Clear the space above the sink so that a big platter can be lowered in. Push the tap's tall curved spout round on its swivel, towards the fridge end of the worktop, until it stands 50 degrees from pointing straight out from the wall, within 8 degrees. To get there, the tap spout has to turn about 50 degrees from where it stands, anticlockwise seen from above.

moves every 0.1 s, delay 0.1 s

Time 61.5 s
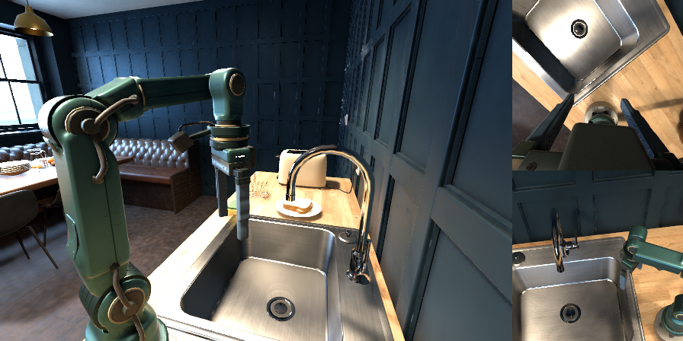C517 R489554344500600500548500412080

hold
R504501507501500498500
R511502519503501494500
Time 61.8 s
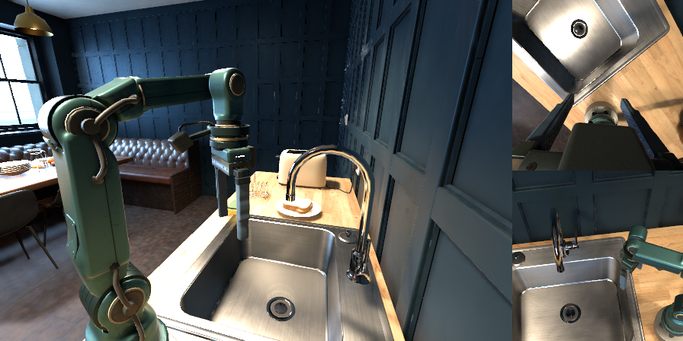C517 R489554344500600500548500412080

R520503533505502490500
R528504545507502487500
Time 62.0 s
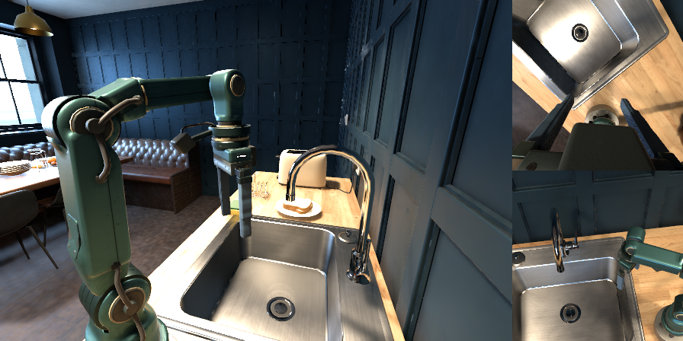C517 R492554349505600502547499412080

R533505552508503485500
R536505555509503483500
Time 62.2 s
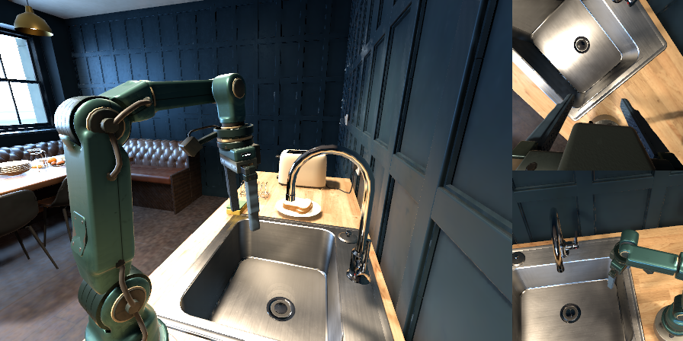C517 R497555356513599506546499411080

R538505556509503482500
R539504556509502482500
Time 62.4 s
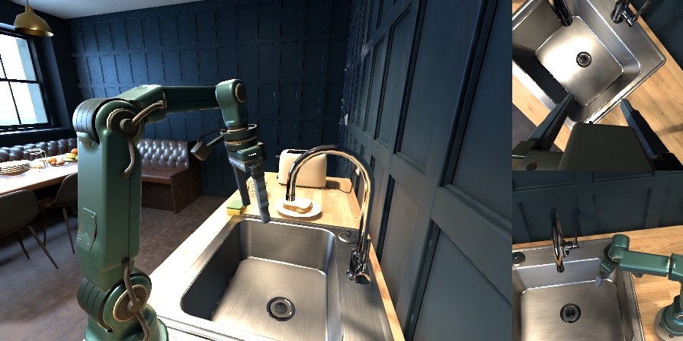C517 R503556365522597510544499410080

R541504555509502482500
R542504554510502482500
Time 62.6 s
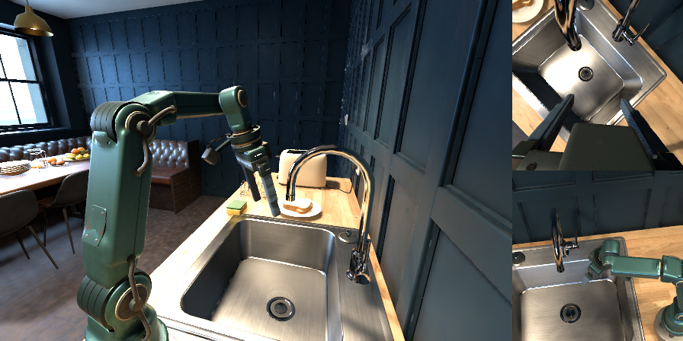C517 R509557374532594513543498410080

R544505550510503483500
R545505546509503483500
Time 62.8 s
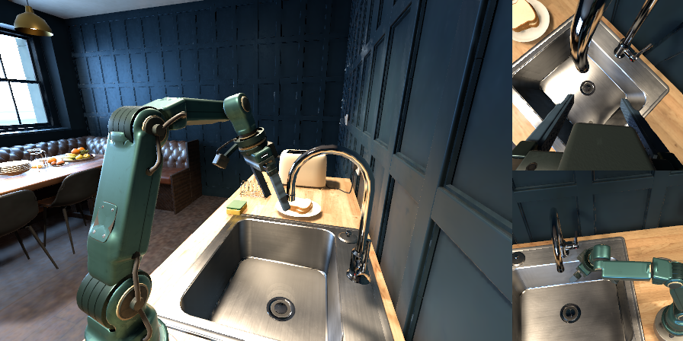C517 R514557380539591516542499409080

R541504536508502485500
R533503526506501489500
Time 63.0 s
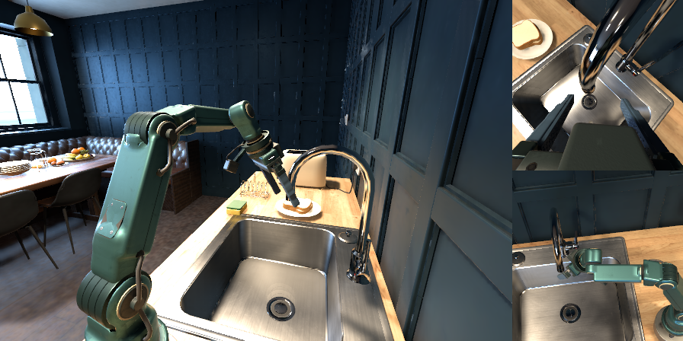C517 R523559389548585520540499408080

R522501515504501493500
hold
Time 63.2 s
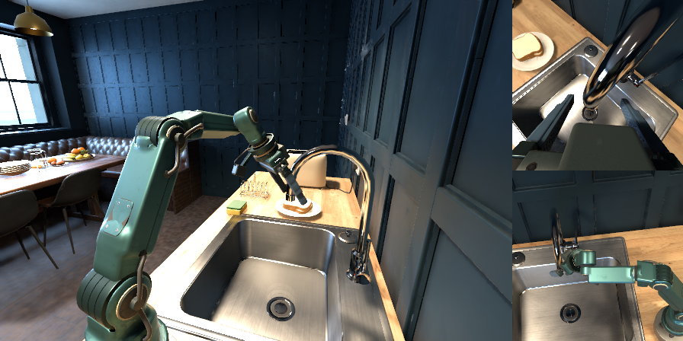C517 R527559392552582522539500408080

R506500503
R503500501501500499500
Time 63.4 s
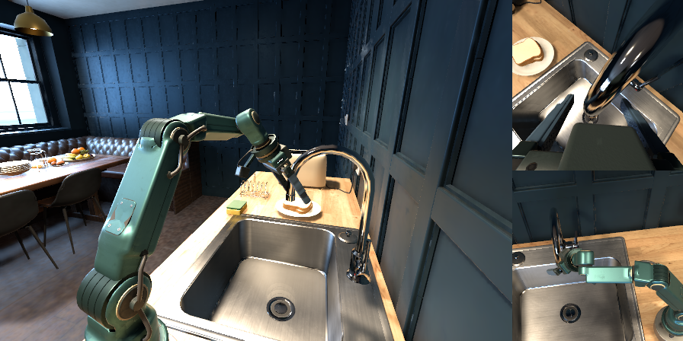C517 R528559392553582523539500408080

hold
hold
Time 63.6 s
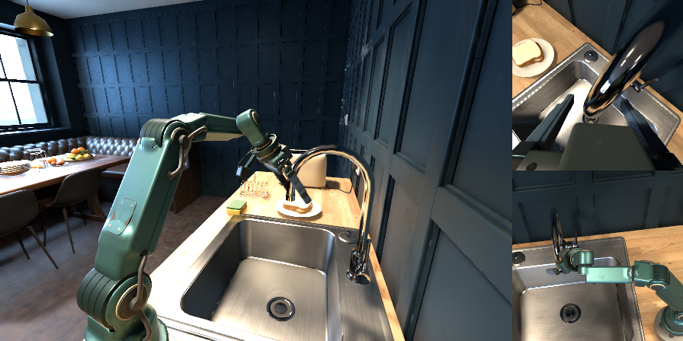C517 R529559393554581523539500408080

R500500499
R502500495
R505500488
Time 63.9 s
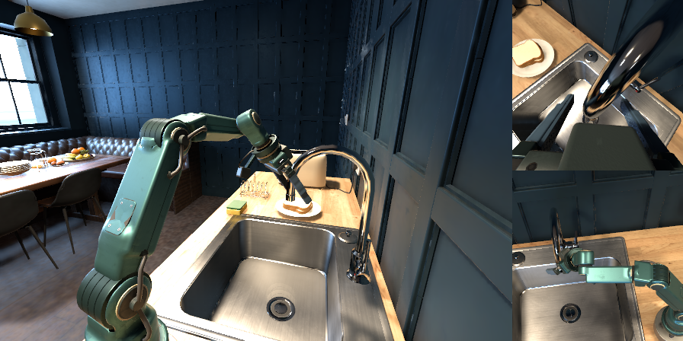C517 R529559392554581523539500408080

R505500477500499500500
R504501466500498500500
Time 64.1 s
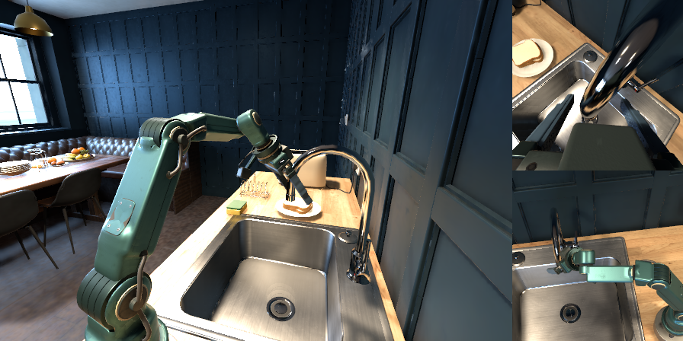C517 R529559391554581523539500408080

R501501457500496500500
R499501451500496500500
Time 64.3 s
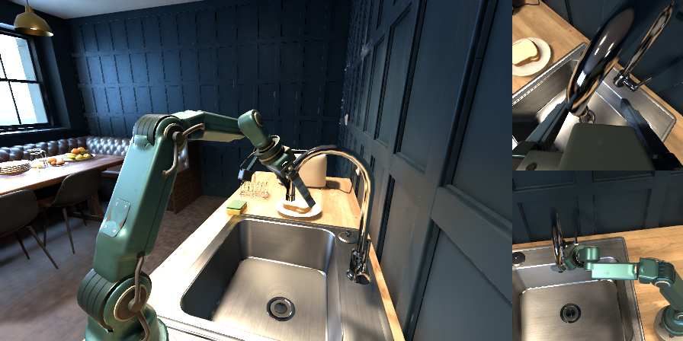C517 R530559387554581524540501408080

R502501447499496499500
R504501446499496500500
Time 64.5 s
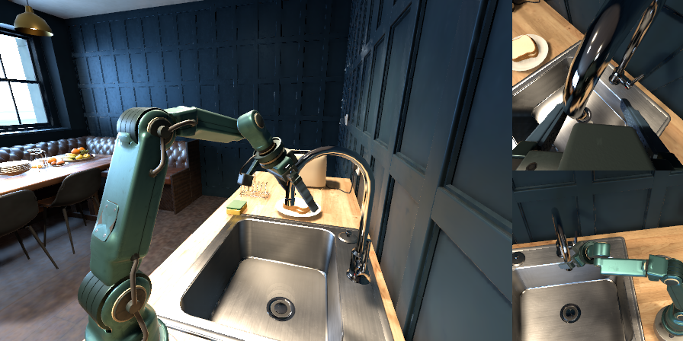C517 R529559379553581526543501410080

R508501447499496500500
R511500449500495500500
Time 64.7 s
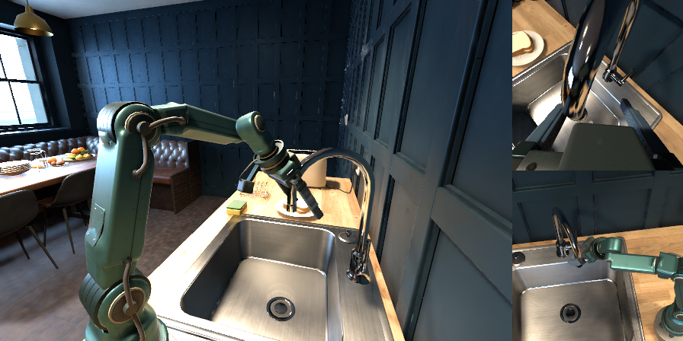C517 R530559369552581527546500411080

R516500451500495500500
R519500455499495500500
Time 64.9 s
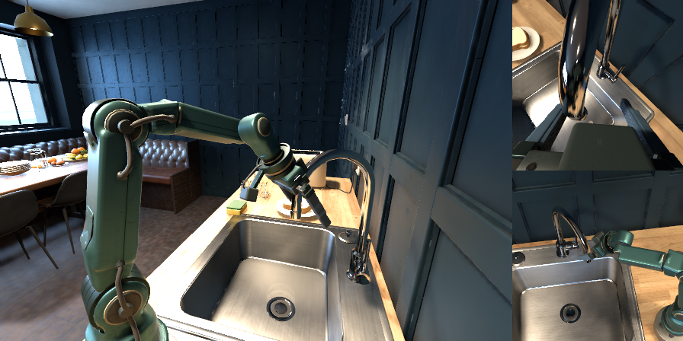C517 R531559362552581529548501412080

R518499464
R514499475499497500500
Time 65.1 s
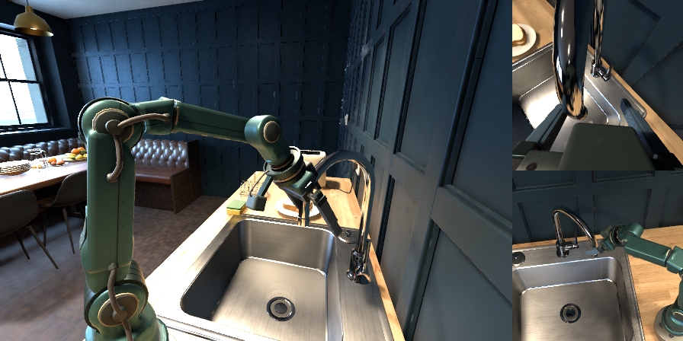C517 R534559355551581530550501414080

R509499485
hold
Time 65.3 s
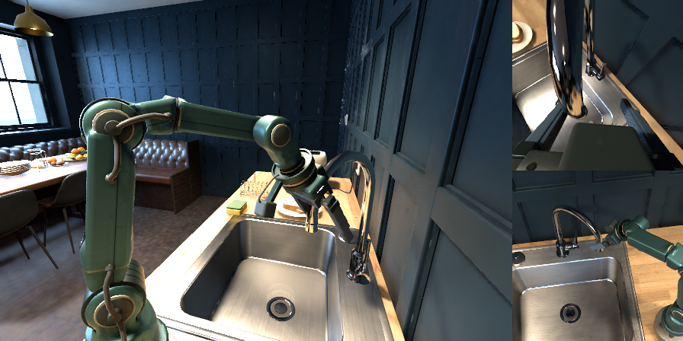C517 R537559350550581531552501415080

hold
hold
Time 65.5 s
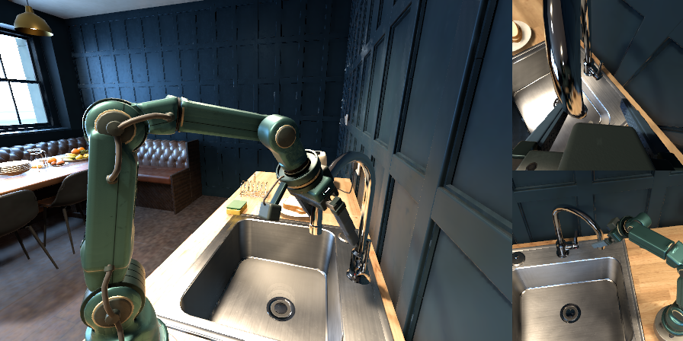C517 R538559348550581531553500415080

hold
hold
R492497500
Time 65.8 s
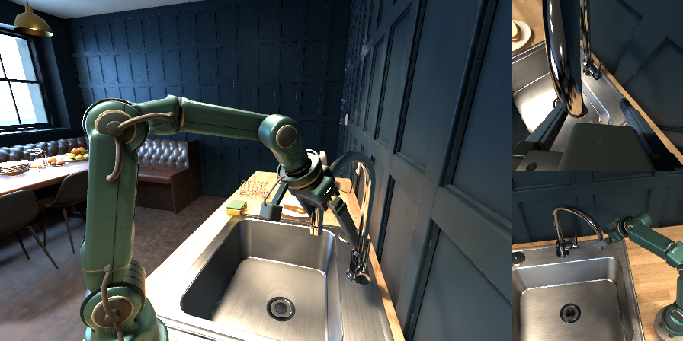C517 R538559348550581531553500415080

R482492498
R468483493
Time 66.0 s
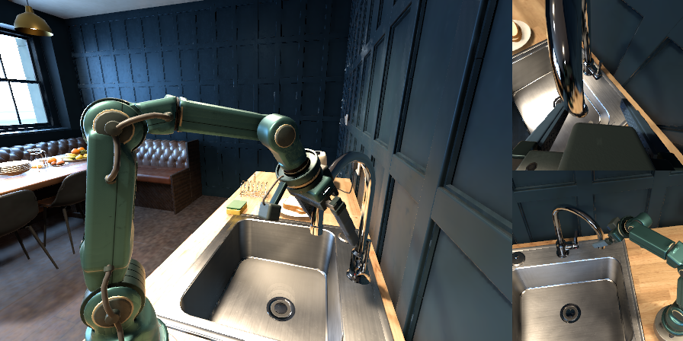C517 R537558348550581531553500415080

R458475487
R452468481
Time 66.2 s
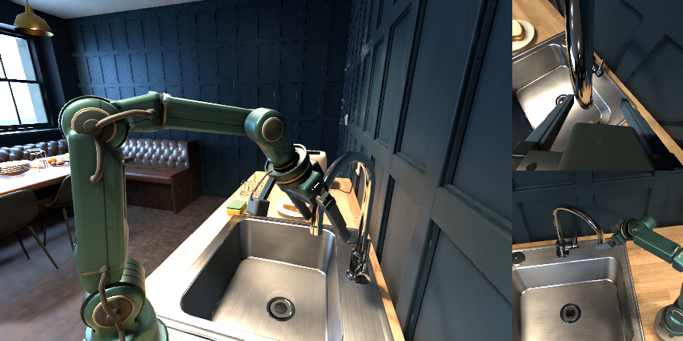C517 R530554346550581531553500415080

R450466477
R455468477
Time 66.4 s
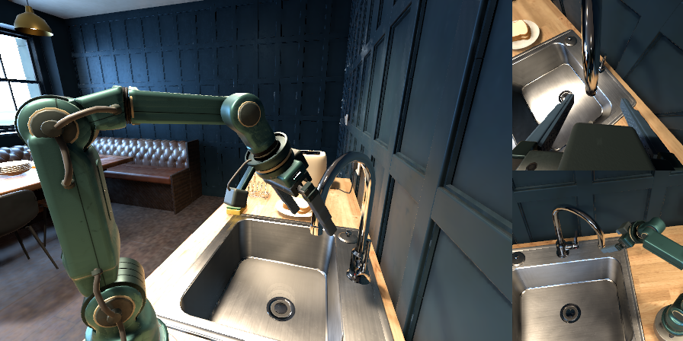C517 R522549343550581531553500415080

R463473480
R476482486
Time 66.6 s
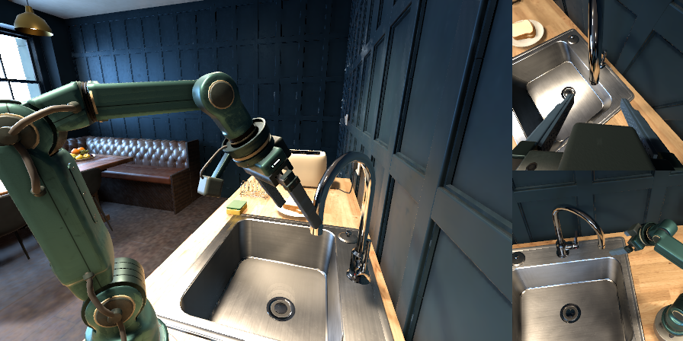C517 R517545340550581531553500415080

hold
hold
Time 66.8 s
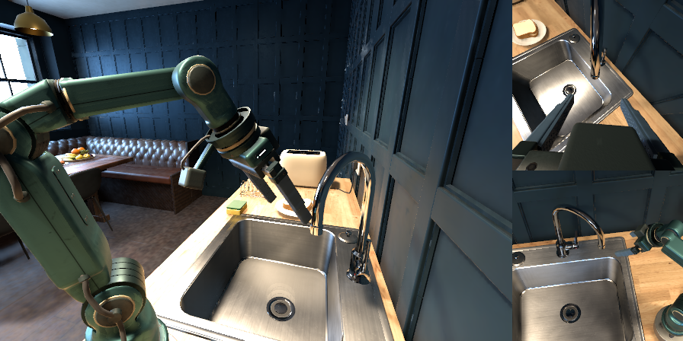C517 R512542338550581531553500415080

hold
hold
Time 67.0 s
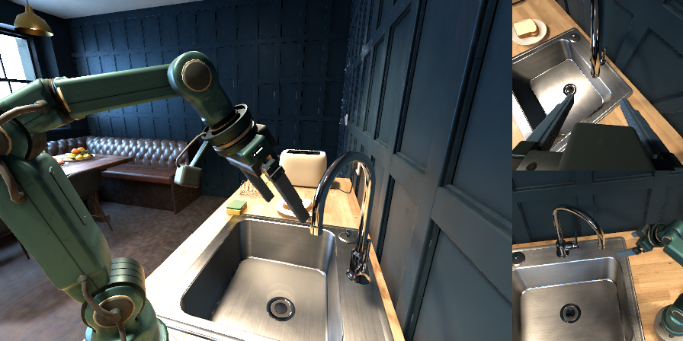C517 R512542338550581531553500415080

hold
hold
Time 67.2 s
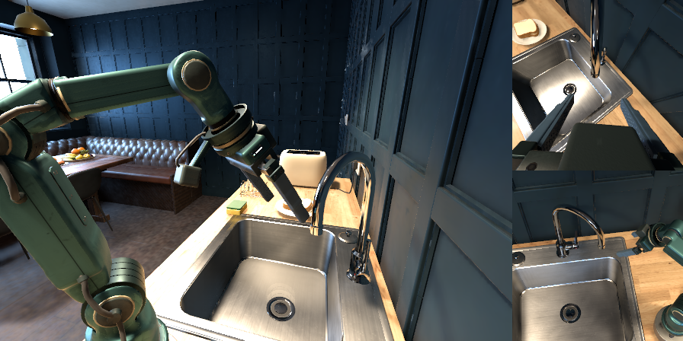C517 R512542338550581531553500415080

hold
hold
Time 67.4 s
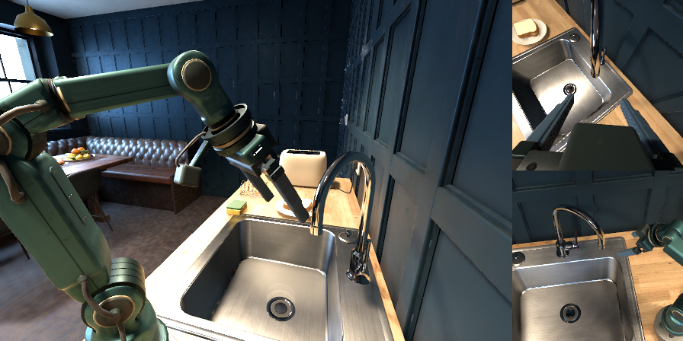C517 R512542338550581531553500415080

hold
hold
